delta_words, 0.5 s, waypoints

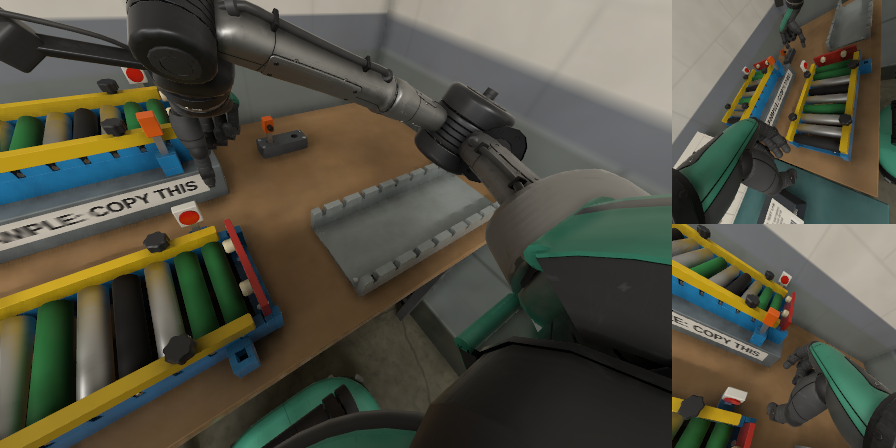R -170 236 299, -7 100 -1, -37 -2 93, 37, tips 15 13 124, 15 86 125, 6 43 74, -10 40 66, -21 39 60. L -459 182 -79, 0 100 0, -23 0 -97, 24, tips 15 -27 124, 21 -66 125, 4 -66 125, -13 -67 122, -28 -69 110. Base. Head -32 42. Camera 1247, 7 77 64, 100 -9 0

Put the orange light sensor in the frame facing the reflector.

R right 45 up 7 away 56 tipnear 2 cw 12 tipleft 5 close 11t500505500i500489500m500500500r500500500l500500500 L right 0t500500500i500499501m500500500l500500500
